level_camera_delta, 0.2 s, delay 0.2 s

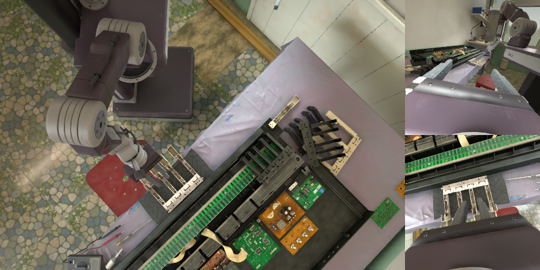R -127 1033 -11, 39 82 -42, -73 0 -69, 29. L 187 879 551, -34 7 -94, -94 9 34, 110. Camera 1098, 1 99 13, 100 -1 0

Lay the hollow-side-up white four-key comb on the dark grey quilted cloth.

R492438510500500499580 L500500501500500500500
